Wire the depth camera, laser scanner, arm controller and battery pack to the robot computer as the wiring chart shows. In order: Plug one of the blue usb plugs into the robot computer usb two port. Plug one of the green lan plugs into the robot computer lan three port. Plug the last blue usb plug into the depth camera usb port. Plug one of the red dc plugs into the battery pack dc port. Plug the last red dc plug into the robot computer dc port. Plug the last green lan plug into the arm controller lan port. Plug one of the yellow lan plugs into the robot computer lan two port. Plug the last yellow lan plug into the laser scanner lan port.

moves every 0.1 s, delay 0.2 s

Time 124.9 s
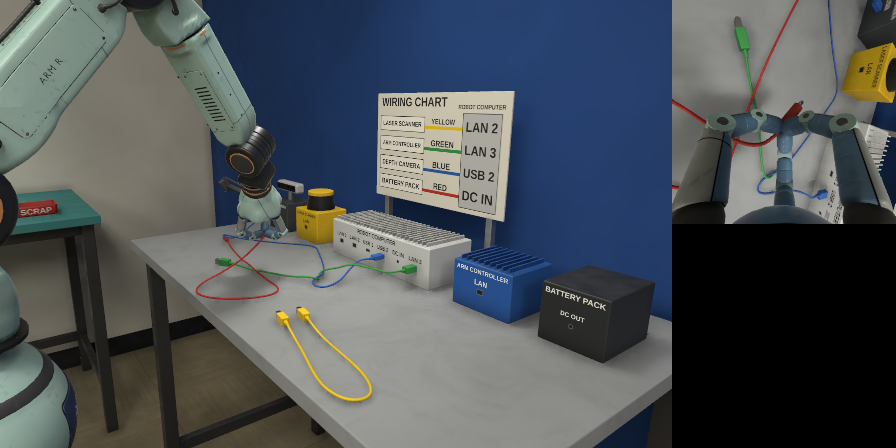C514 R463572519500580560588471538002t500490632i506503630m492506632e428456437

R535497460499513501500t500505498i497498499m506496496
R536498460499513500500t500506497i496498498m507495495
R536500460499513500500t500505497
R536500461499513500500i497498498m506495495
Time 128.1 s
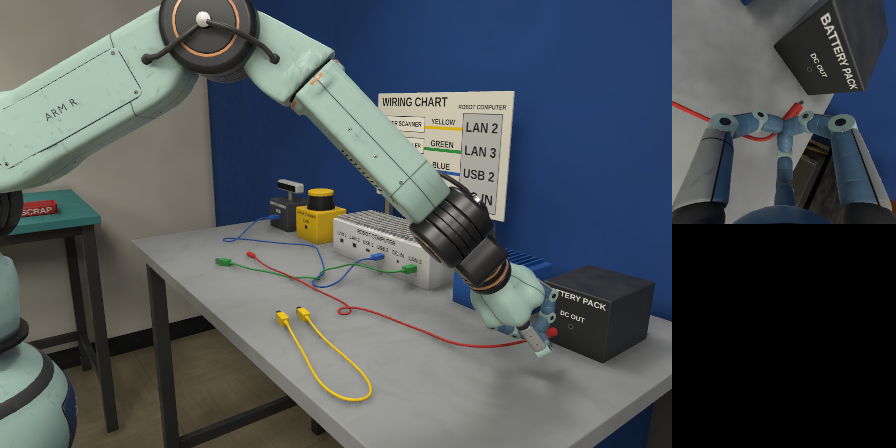C514 R574582414562572532571467438001t500491633i505503631m492506633e469482397

R510505511
R508505510500499501500
R506503507
hold
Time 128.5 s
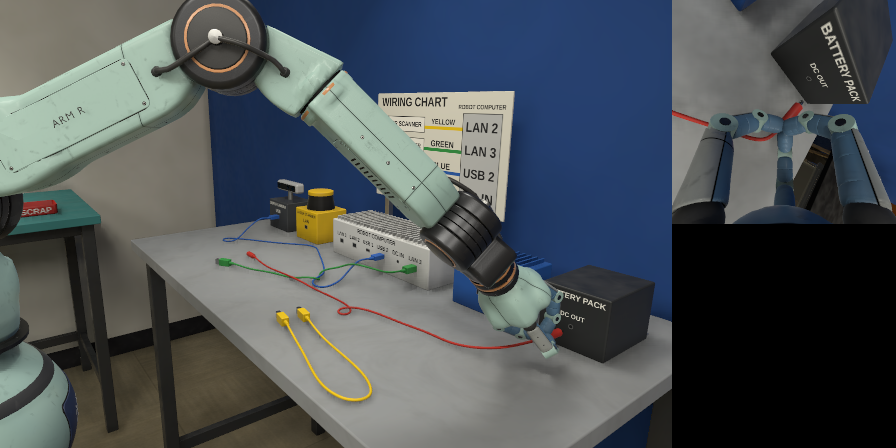C514 R578584418561572532572467439001t500491633i505503631m492506633e471486399

hold
R500500500
hold
hold
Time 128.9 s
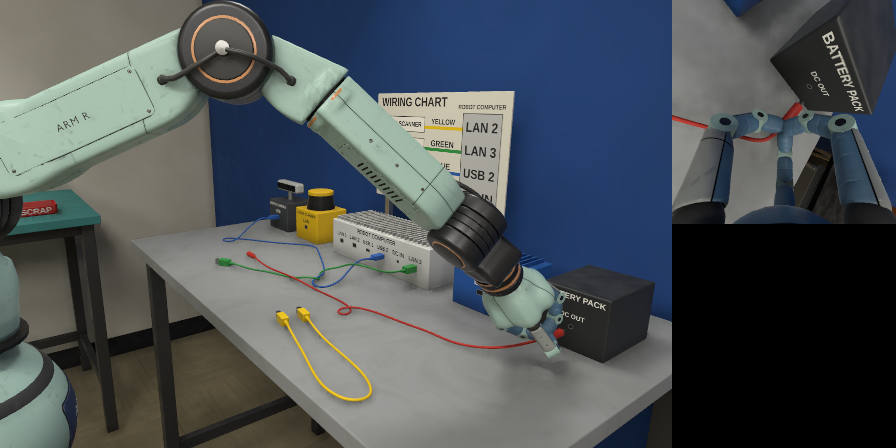C514 R580585420560573533572467439001t500491633i505503631m492506633e472488400

R503501502
R505502503
R506503504
R508503505
R508503506
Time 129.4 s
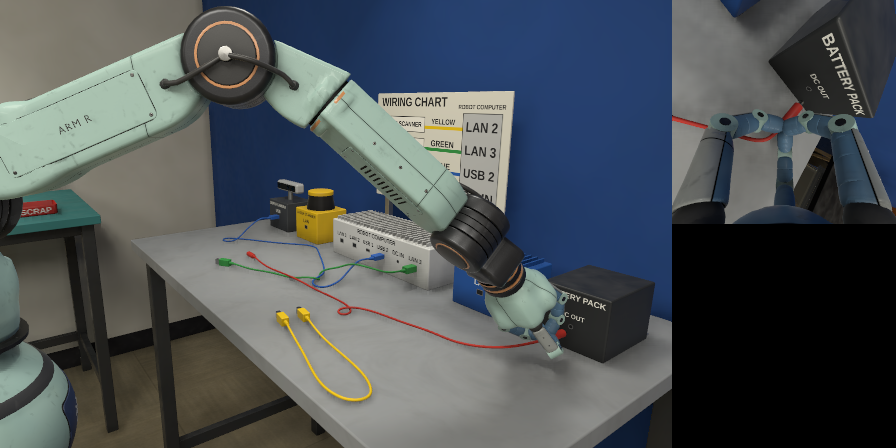C514 R581586421560573533572467439001t500491633i505503631m492506633e473489400

R507501505
R505500504
R503500502
R503499502
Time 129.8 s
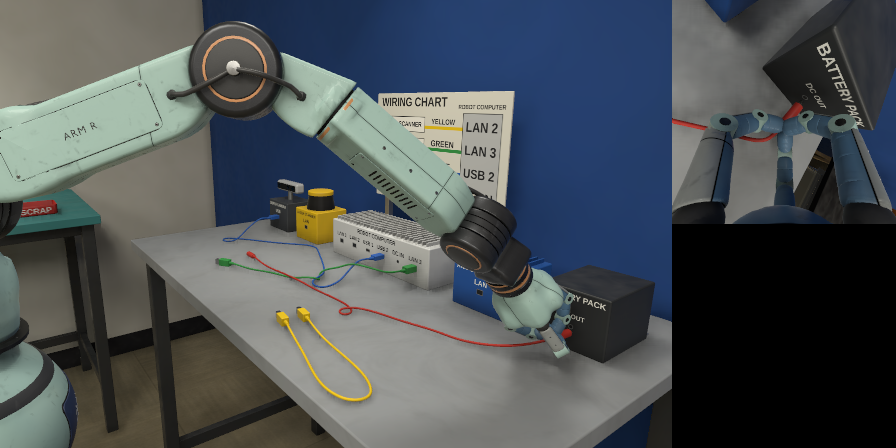C514 R584587423560573533572467439001t500491633i505503631m492506633e474493401

R504499503501500499500i495497497m508494494
R504498503504500495500t500507495i494496496m509494493
R503498502506500491500t500508494i494496495m510493492
R504497502506500491500
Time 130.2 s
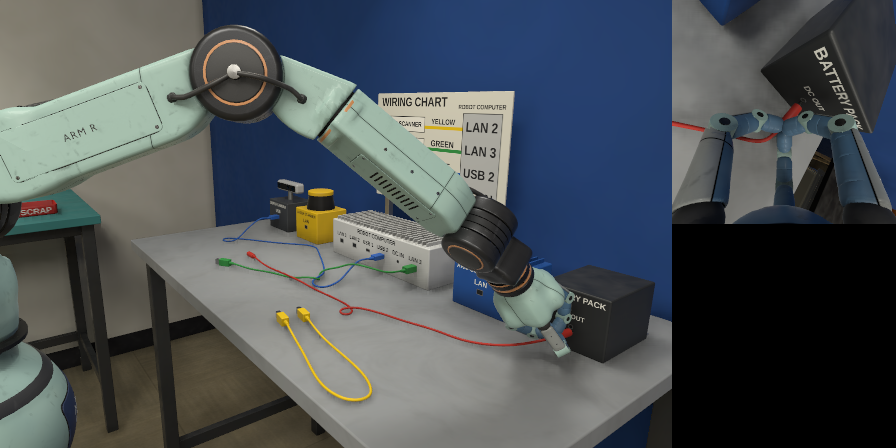C514 R585587424561572534572467439001t500491633i505503630m491505633e474494401

R504498501504500493500m511494492
R504498502502500496500
hold
hold
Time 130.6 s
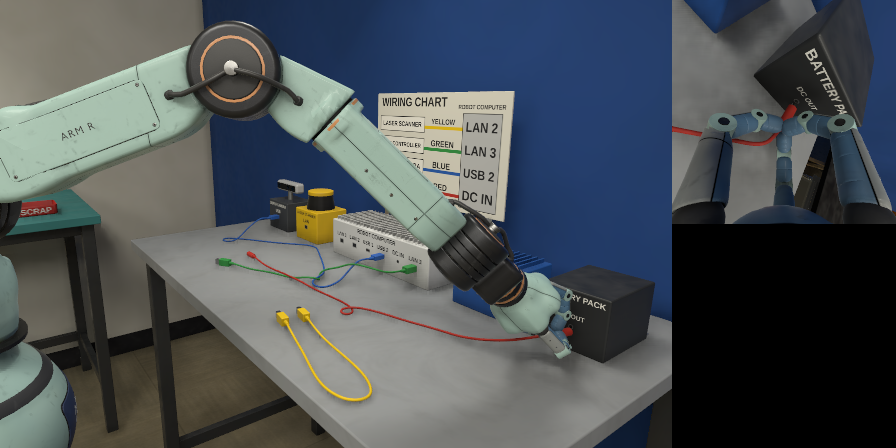C514 R585585424568562539568464436001t500490633i505503630m491505633e474493400

hold
R501501500
R498501498
R497501497
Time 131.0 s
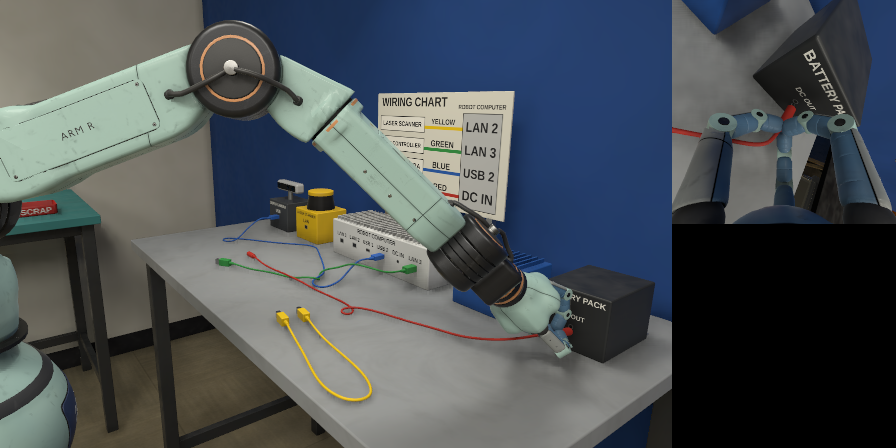C514 R585585424569562539568464436001t500490633i505503630m491506633e474493400

R496500496t500506496i496498497m508495494
R497499497
hold
R500500500
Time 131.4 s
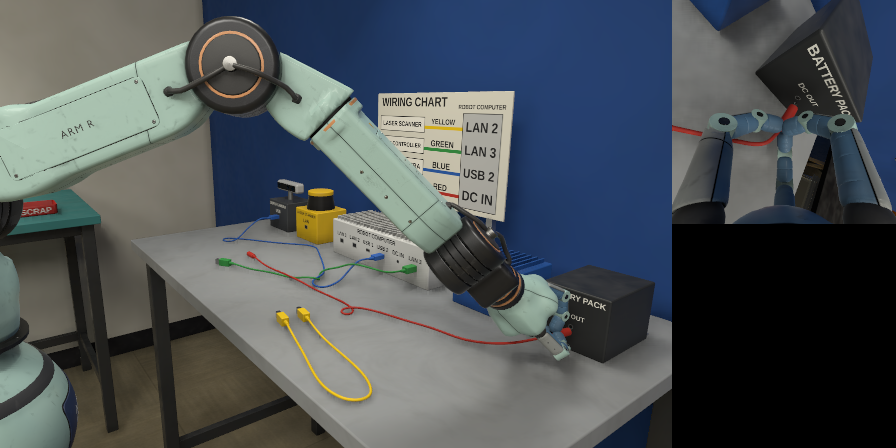C514 R584585423569561539568464436001t500491633i505503630m491506633e474492399

hold
hold
R498499500500498499500
R497499500499495498500
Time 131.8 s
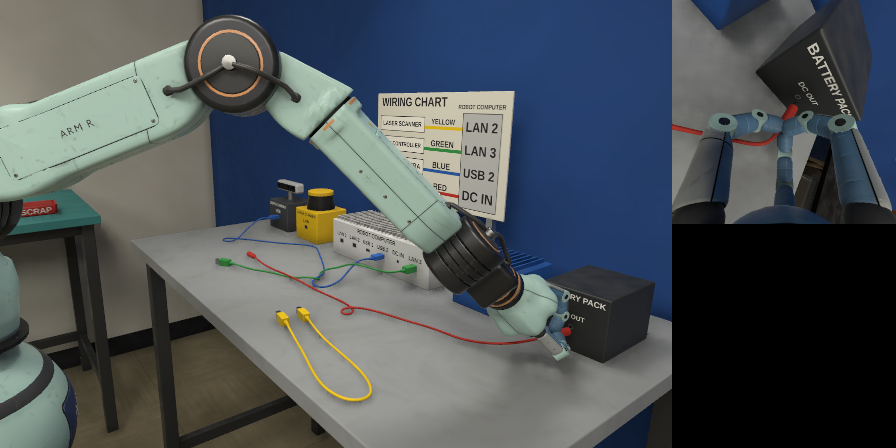C514 R584585423569561539568464436001t500491633i505503631m492506633e474492399

R500499501499494497500
R502500502499495498500
R503500503
R504500503
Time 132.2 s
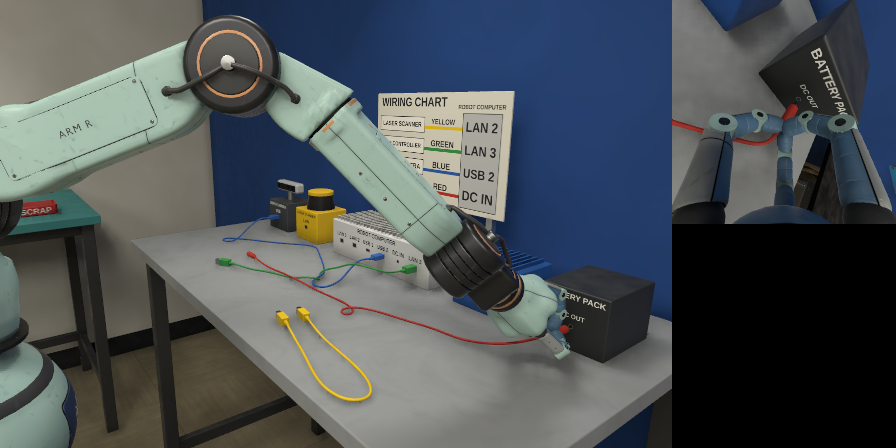C514 R584585423568560543571461441001t500491633i505503631m492506633e474492398

R504500503
R504500502
R503500502500500499500
Rt500507496i495497497m508494494
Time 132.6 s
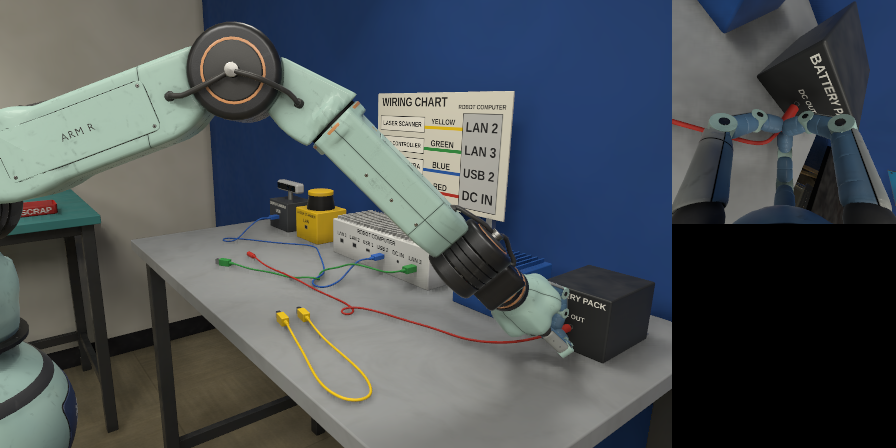C514 R585585424567560543572461442001t500491633i505503631m491506633e474493398

R502501502t500508495i494496496m509493493
R503501502m510493492
Ri494496495
R502500502
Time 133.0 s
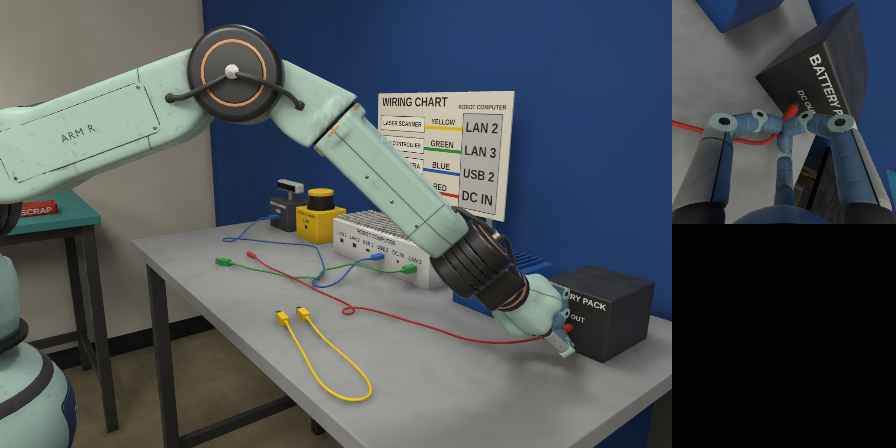C514 R586585424568559543571460442001t500491633i505503630m491506633e475494399

hold
hold
Rt500510493i492495494m512492490
R503499503t500512491i489493491m515490487
R505499503t500513491i488493490m516490486
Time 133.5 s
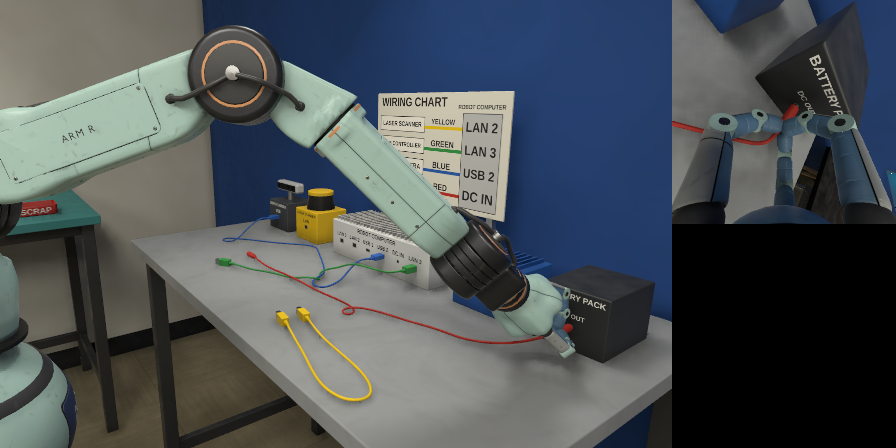C514 R586585425568559543571460442001t500491633i505503630m491506633e475494399

R506499504
hold
R505500505
R505500504
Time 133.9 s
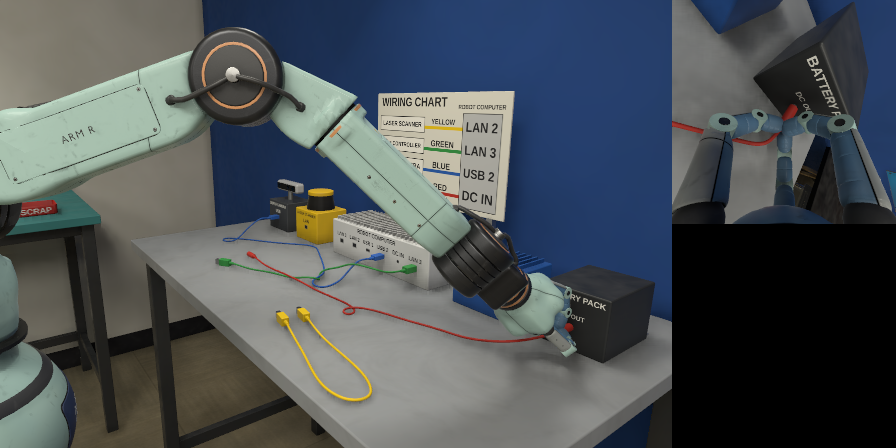C514 R586585425568559543571460442001t500491633i504503630m491506633e475495399

R505500504
hold
hold
hold
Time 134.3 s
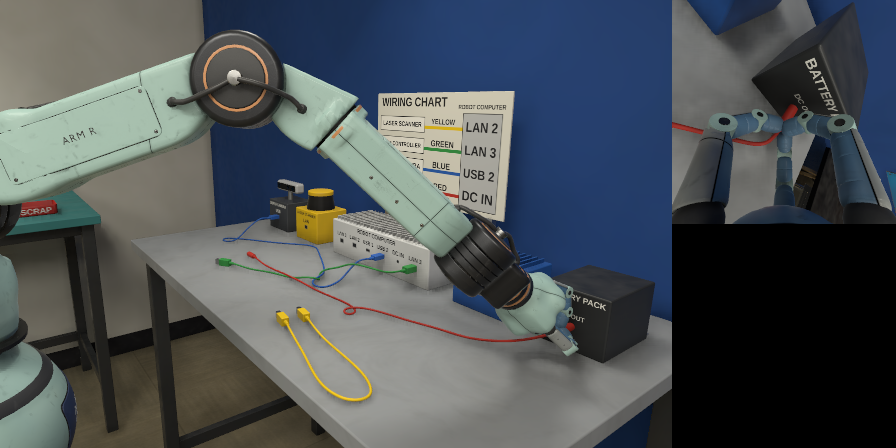C514 R587585425568560543571460442001t500491633i504503630m491506633e475495399

R505500504
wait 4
R501500501500500500500
R500500501
R500500500
R499499499
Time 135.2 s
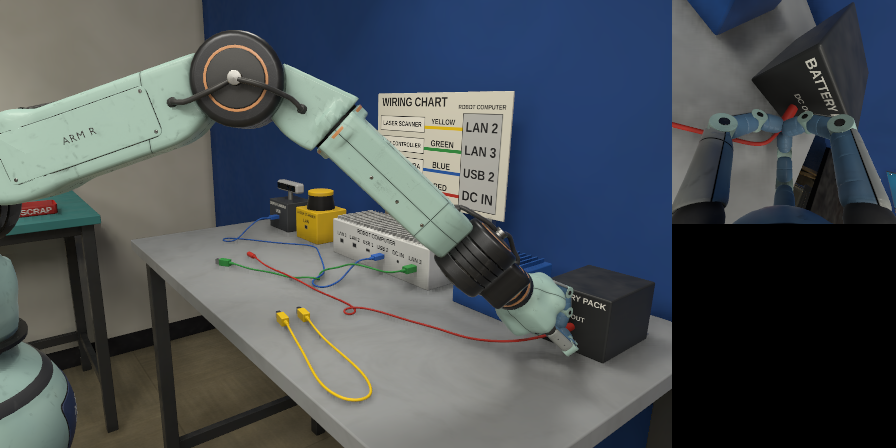C514 R587585425568560543572460443001t500491633i504503630m491506633e475495399

hold
R499500499t500512491i490493491m515490487
Rt500511492i491494492m514491488
Rt500512491i489493491m515490487
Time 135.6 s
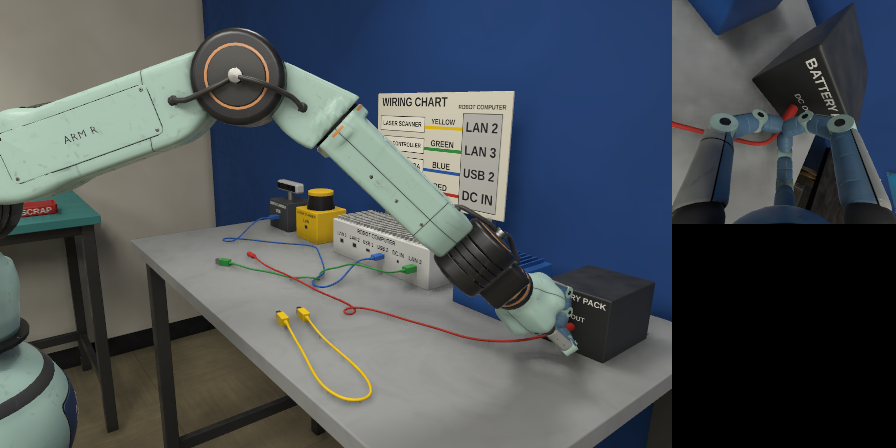C514 R587585425568560543572460443001t500491633i504503631m491506634e475495399

hold
Rt500507493i494496494m510493490
R499499500t500497497i504502499m500499496
Rt500490499i512506501m492503498
Rt500489500i512507503m491504500
Rm492504501
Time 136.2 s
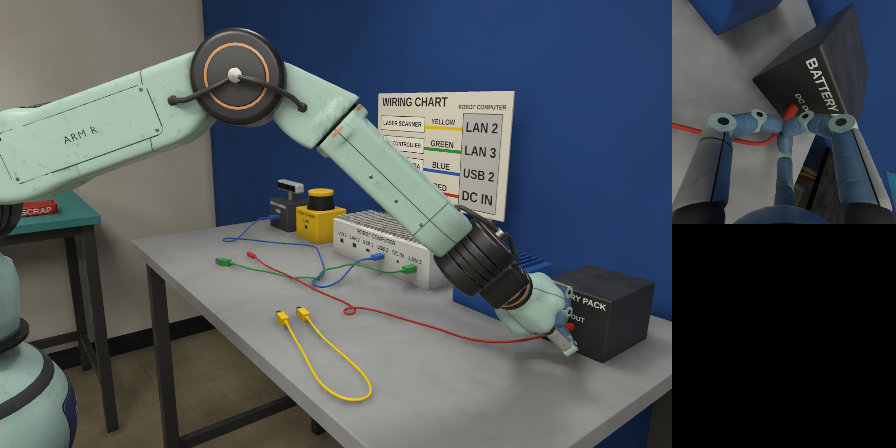C514 R587585425568560543572460442004t500489632i506504630m491506632e475495399

Rt500497500i504502501
R500500500m499500500
hold
R499497499
R498494498
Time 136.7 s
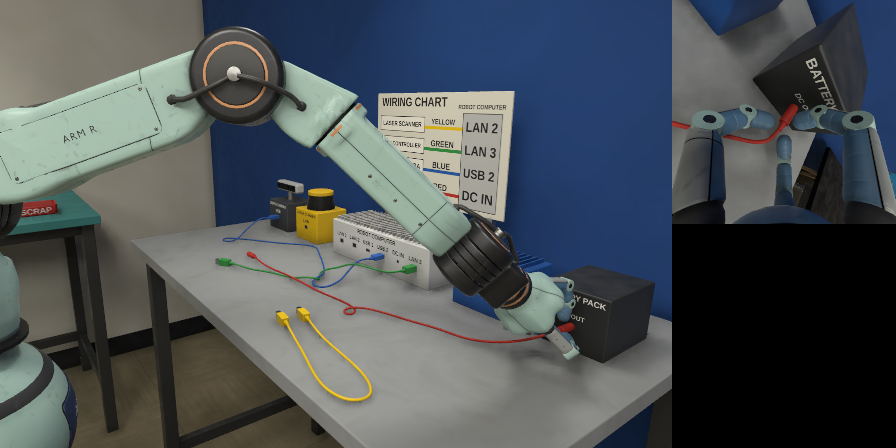C514 R586585425568560543572460442024t500480632i517510633m482510632e475494399

R495488496
R490483493
R481476487
R472471484500499500500
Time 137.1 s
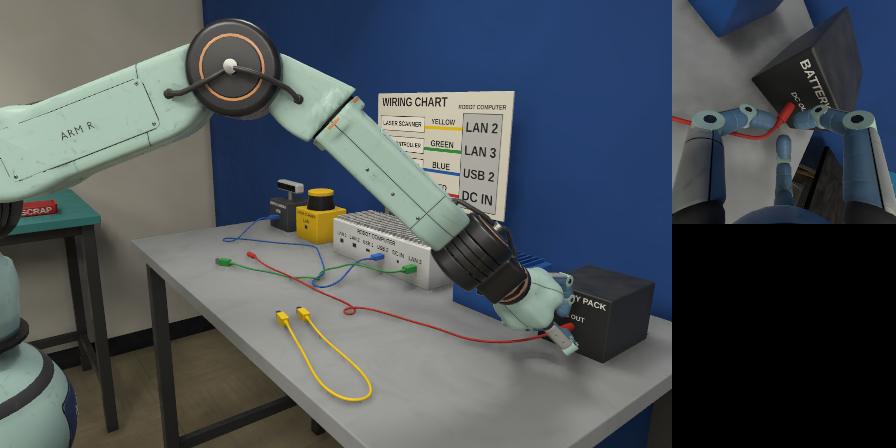C514 R585582424568560543571460442024t500480632i517510632m483510632e474492399

R464472489499496501500
R458479498498493503500
R455487516497489505500
R454493532497487506500
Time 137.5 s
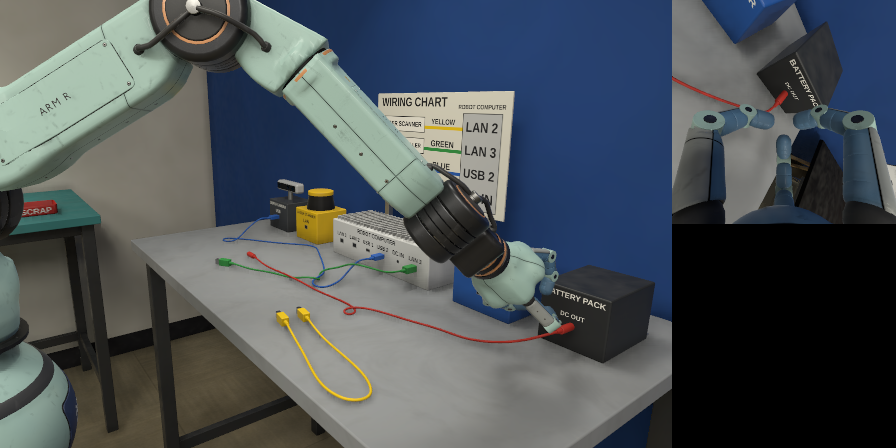C514 R574570418567560544573460444024t500480632i517510632m483510632e466477396

R456497540497486506500
R456499542497485506500
R458500542498485506500
R459500544498484505500
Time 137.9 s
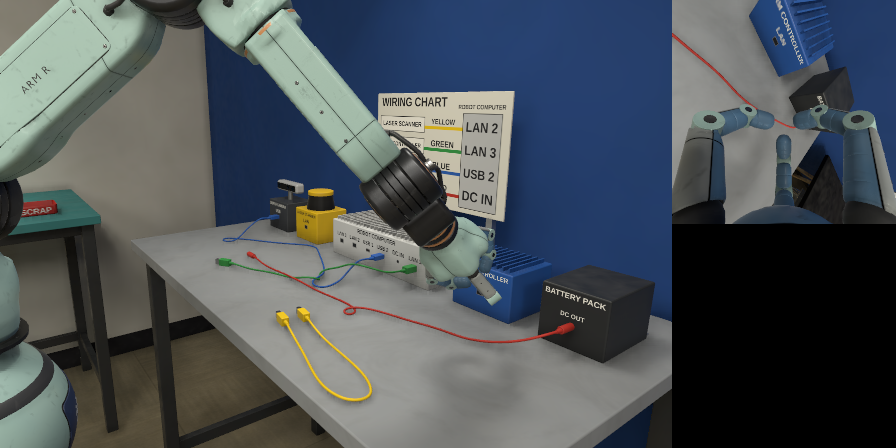C514 R554566430554566552584463460024t500480632i517510632m483510632e456465400

R459501545498484505500
R458502547498484504500
R460502547499484504500
R460503547499484504500
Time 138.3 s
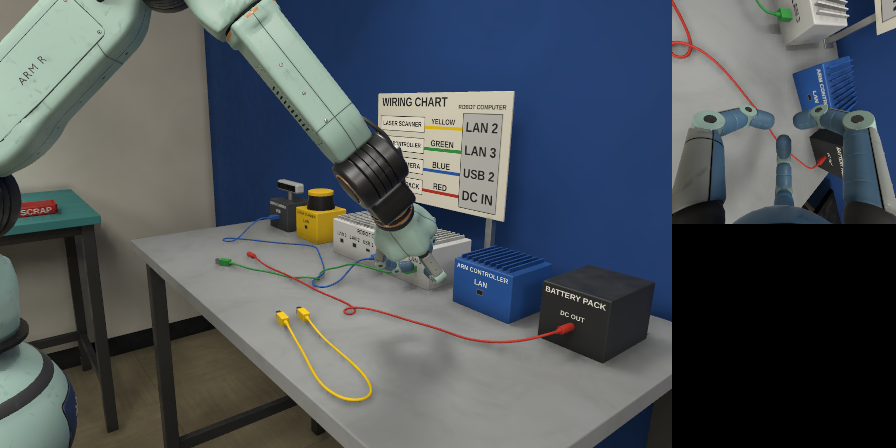C514 R535566449537571560593468481024t500480632i517510632m483510632e450460406

R461504547498483503500
R461505547498483502500
R460505546499483502500
R460504546499483502500
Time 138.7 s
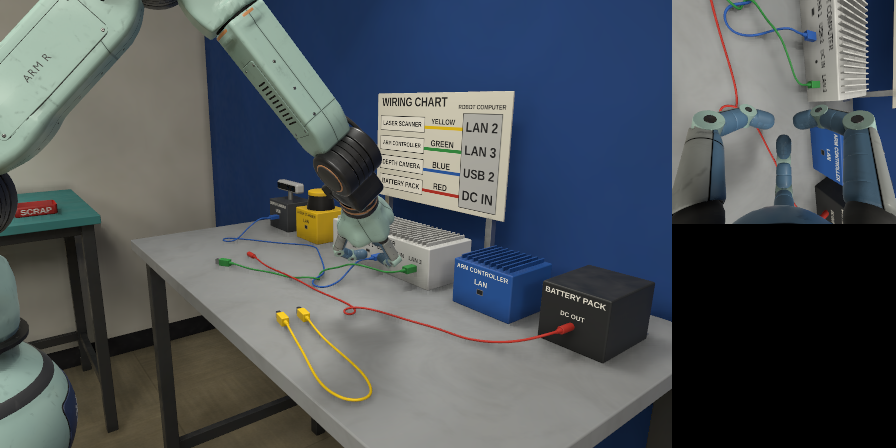C514 R517568469519574564596472504024t500480632i517510632m483510632e446459414

R461505547499483501500
R461506548499482500500
R462506548500482500500
R464506546500482500500
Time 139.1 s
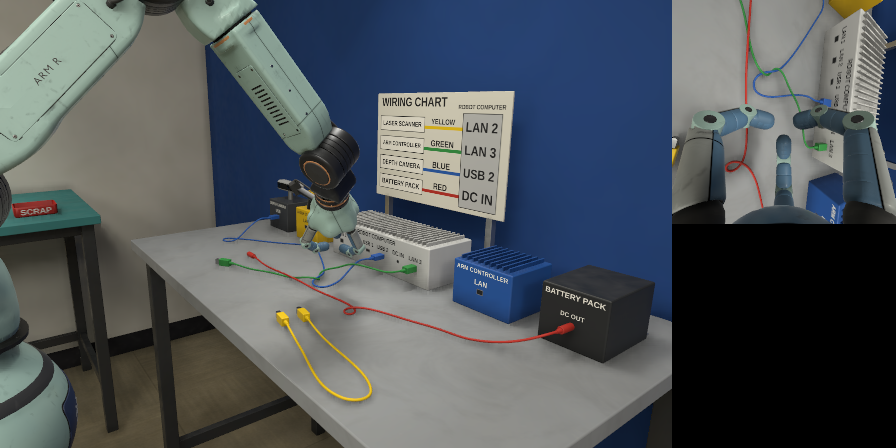C514 R499570490501576565592474529024t500480632i517510632m483510632e444460423

R464505547499482499500
R462506548499481498500
R461508548500481498500
R463511545500482497500
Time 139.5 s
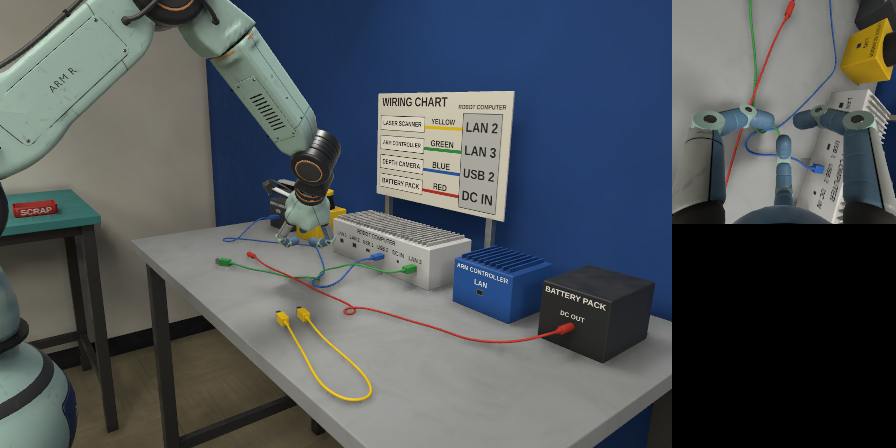C514 R481573511484577562580474554024t500480632i517510632m483510632e442464434

R467511540499483497500
R473510532499486497500
R479508525500488497500
R484507518500491498500
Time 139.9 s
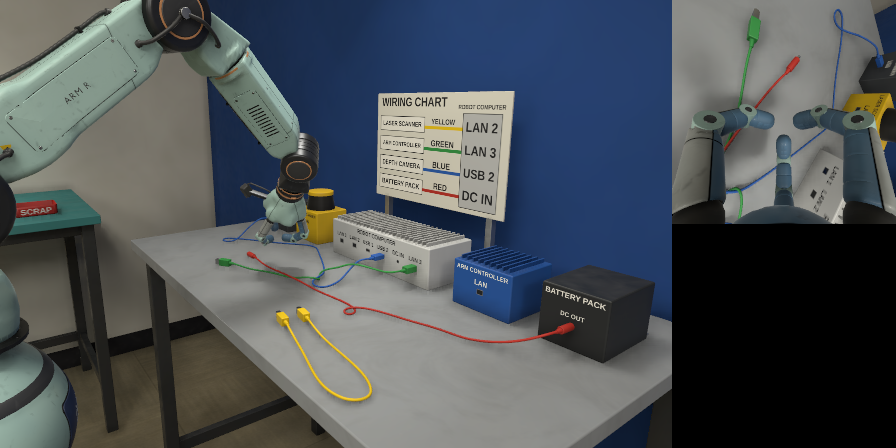C514 R465577530471579554561472574024t500480632i517510632m483510632e439471446

R490505510500494498500
R495503506500497499500
R498501503500499500500
hold
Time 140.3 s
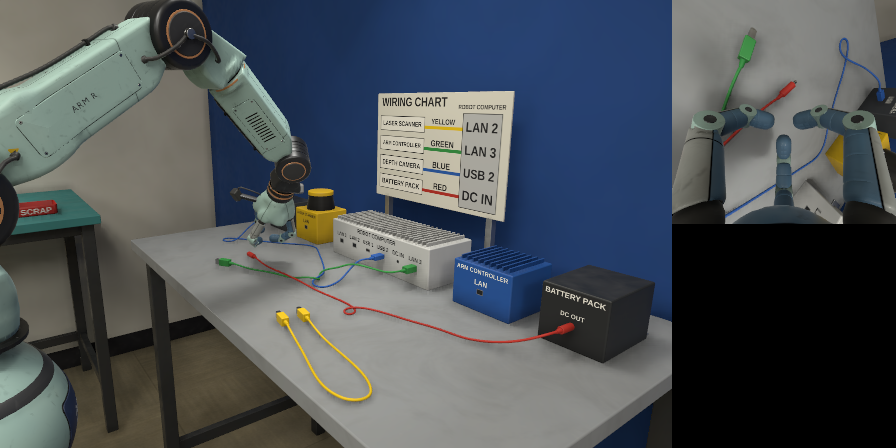C514 R457580538467581549549470582024t500480632i517510632m483510632e437476452

hold
R497503503
R494507506
R491511509500499500500
